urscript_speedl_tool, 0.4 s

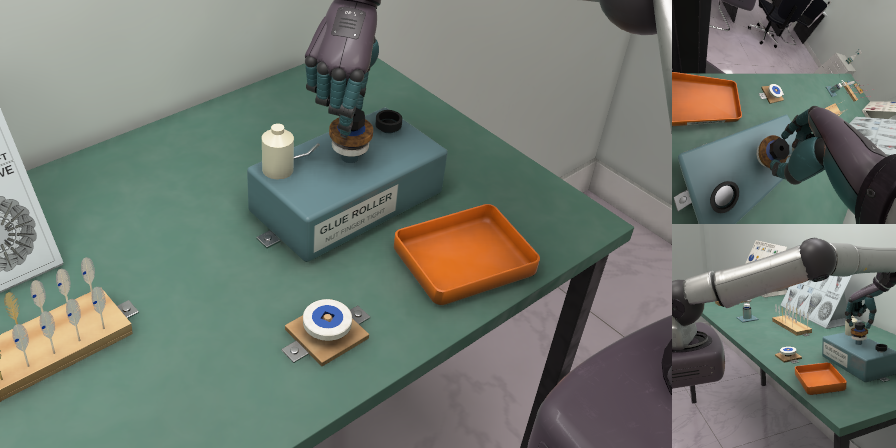R 45 648 934, 0 100 0, -27 0 -96, 24, tips 15 20 124, 15 74 126, 6 43 74, -10 40 66, -22 39 59. Camera 791, 3 66 75, 100 -4 0

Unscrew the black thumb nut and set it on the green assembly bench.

speedl(in_tool([0.001, -0.003, -0.001, 0.00, -0.02, 1.06]), a=5)
rq_move(191)
set_thumb([0.000, 0.000, 0.000])
set_index([0.000, 0.000, 0.000])
set_middle([0.000, 0.000, 0.000])
set_ring([0.000, 0.000, 0.000])
set_little([0.000, 0.000, 0.000])
